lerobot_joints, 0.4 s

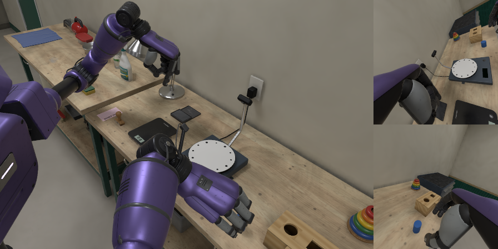R joints 102 5 -86 93 49 -98 118, 819 120 186, 27 24 -93, 86 -49 12, 78, tips 26 28 218, 37 131 220, 7 134 219, -22 134 213, -48 144 191. L joints 19 77 34 113 83 -104 17, 546 730 303, 0 0 -100, -100 -1 0, 0, tips 37 -77 140, 30 -84 218, 10 -76 130, -17 -70 116, -39 -68 105. Torso joints 397. Camera 701 -480 993, -3 79 -61, 100 5 2
{"right_j1.pos": 101.9, "right_j2.pos": 4.7, "right_j3.pos": -85.5, "right_j4.pos": 93.0, "right_j5.pos": 49.2, "right_j6.pos": -98.2, "right_j7.pos": 118.4, "right_grip.pos": 47, "right_thumb_x.pos": 26.4, "right_thumb_y.pos": 27.8, "right_thumb_z.pos": 217.6, "right_index_x.pos": 36.6, "right_index_y.pos": 131.0, "right_index_z.pos": 219.5, "right_middle_x.pos": 7.1, "right_middle_y.pos": 133.9, "right_middle_z.pos": 219.3, "right_ring_x.pos": -21.7, "right_ring_y.pos": 134.2, "right_ring_z.pos": 212.8, "right_little_x.pos": -48.0, "right_little_y.pos": 143.7, "right_little_z.pos": 191.2, "left_j1.pos": 18.9, "left_j2.pos": 77.2, "left_j3.pos": 33.9, "left_j4.pos": 113.4, "left_j5.pos": 82.7, "left_j6.pos": -104.0, "left_j7.pos": 16.5, "left_grip.pos": 0, "left_thumb_x.pos": 36.8, "left_thumb_y.pos": -77.0, "left_thumb_z.pos": 140.4, "left_index_x.pos": 30.1, "left_index_y.pos": -83.6, "left_index_z.pos": 217.8, "left_middle_x.pos": 10.4, "left_middle_y.pos": -76.4, "left_middle_z.pos": 129.9, "left_ring_x.pos": -17.2, "left_ring_y.pos": -70.5, "left_ring_z.pos": 115.8, "left_little_x.pos": -38.5, "left_little_y.pos": -68.2, "left_little_z.pos": 104.9, "t1.pos": 397.5}

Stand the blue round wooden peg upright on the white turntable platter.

{"right_j1.pos": 98.4, "right_j2.pos": -1.0, "right_j3.pos": -88.9, "right_j4.pos": 84.8, "right_j5.pos": 40.2, "right_j6.pos": -96.6, "right_j7.pos": 131.9, "right_grip.pos": 37, "right_thumb_x.pos": 26.4, "right_thumb_y.pos": 39.6, "right_thumb_z.pos": 216.7, "right_index_x.pos": 36.6, "right_index_y.pos": 122.1, "right_index_z.pos": 218.5, "right_middle_x.pos": 7.1, "right_middle_y.pos": 126.5, "right_middle_z.pos": 218.3, "right_ring_x.pos": -21.7, "right_ring_y.pos": 129.2, "right_ring_z.pos": 212.8, "right_little_x.pos": -48.0, "right_little_y.pos": 132.7, "right_little_z.pos": 191.2, "left_j1.pos": 19.2, "left_j2.pos": 77.8, "left_j3.pos": 33.5, "left_j4.pos": 113.0, "left_j5.pos": 83.2, "left_j6.pos": -103.8, "left_j7.pos": 16.6, "left_grip.pos": 0, "left_thumb_x.pos": 36.7, "left_thumb_y.pos": -76.9, "left_thumb_z.pos": 140.0, "left_index_x.pos": 29.8, "left_index_y.pos": -83.5, "left_index_z.pos": 218.5, "left_middle_x.pos": 10.4, "left_middle_y.pos": -76.5, "left_middle_z.pos": 129.9, "left_ring_x.pos": -17.2, "left_ring_y.pos": -70.7, "left_ring_z.pos": 116.1, "left_little_x.pos": -38.7, "left_little_y.pos": -68.5, "left_little_z.pos": 104.1, "t1.pos": 393.8}
